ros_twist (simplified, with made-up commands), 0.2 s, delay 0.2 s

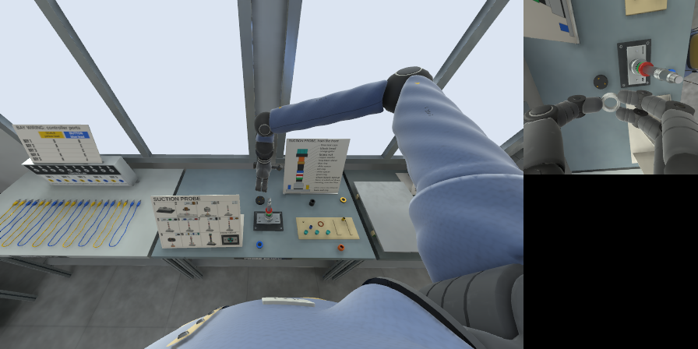R 696 -113 226, 1 2 -100, -94 34 -1, 21, tips 0 -24 159, 15 19 160, -15 19 161. Base. Head -9 48. Camera 136 -18 947, 66 -10 -75, -16 -99 0

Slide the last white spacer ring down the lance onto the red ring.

twist: {linear: {x: -0.143, y: -0.025, z: 0.117}, angular: {x: 0.00, y: -0.02, z: 0.30}}
gripper: {position: 0.006}
thumb: {thumb_x: 0.000, thumb_y: 0.000, thumb_z: 0.000}
index: {index_x: 0.000, index_y: 0.000, index_z: 0.000}
middle: {middle_x: 0.000, middle_y: 0.000, middle_z: 0.000}
cmd_vel: {linear: {x: 0.000, y: 0.000}, angular: {z: 0.00}}
head: {pan: 0.00, tilt: 0.00}
